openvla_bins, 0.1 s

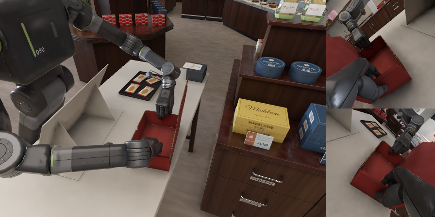R -58 188 756, 2 72 70, 21 -69 70, 0, tips 16 37 124, 17 55 122, 7 46 61, -10 43 56, -22 42 51. L -11 43 935, -4 87 49, 23 -47 85, 2, tips 16 -32 124, 17 -52 122, 7 -48 63, -10 -43 56, -22 -42 51. Base. Camera 1470, 1 -78 -62

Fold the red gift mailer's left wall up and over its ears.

128 128 128 128 128 128 0 128 128 128 128 128 128 128 128 128 128 128 128 128 128 128 128 131 130 129 128 127 0 128 128 128 128 128 128 128 128 128 128 128 128 128 128 128 128 128 128
